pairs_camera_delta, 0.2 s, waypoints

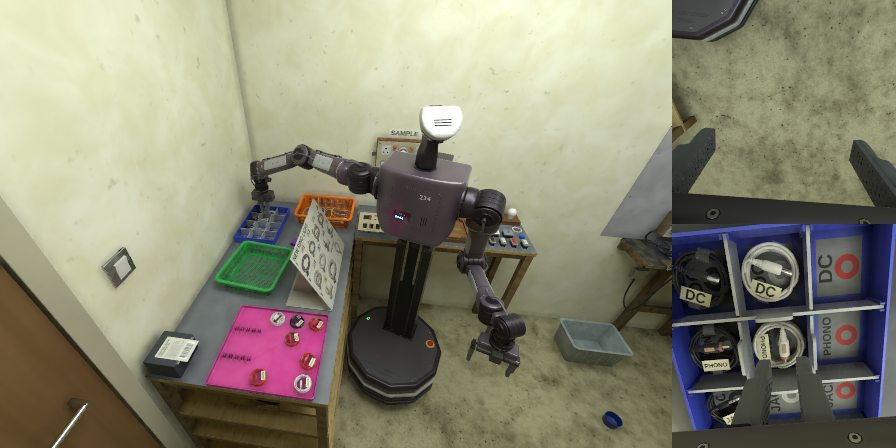R -384 -74 1673, 0 81 59, 99 9 -12, 19. L 507 467 1023, 0 81 59, 89 27 -37, 110. Base. Camera 1818, 0 -81 -59

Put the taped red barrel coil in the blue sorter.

R: position x=-1 y=-3 z=-2 rotation rx=-0.1 ry=+0.1 rz=-0.1 | L: position x=+0 y=-3 z=-2 rotation rx=+0.0 ry=+0.0 rz=+0.1 | base forward=+0 left=+0 turn_left=+0.0
